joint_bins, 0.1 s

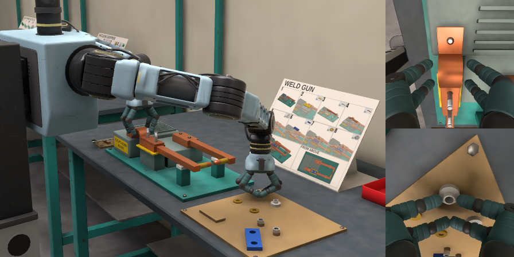R joints 78 41 -104 70 -95 75 -107, 519 -302 -3, -11 -12 -99, 75 -66 0, 17, tips 19 -17 108, 19 16 108, -19 7 108, -19 -7 108. L joints 99 50 -112 110 -89 72 52, 442 187 107, -1 -3 -100, 99 -11 0, 51, tips 19 33 131, 19 -33 131, -19 -33 131, -19 33 131. Torso joints 767. Base. Camera -527 -1288 611, 61 75 -27, 78 -63 1

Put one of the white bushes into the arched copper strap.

128 128 128 128 128 128 128 4 128 129 128 128 127 128 128 127 128 128 128 128 130 128 130 129 131 131 128 115 128 128 128 128 128 128 128 128 128 128 128 128 128 128 128 128
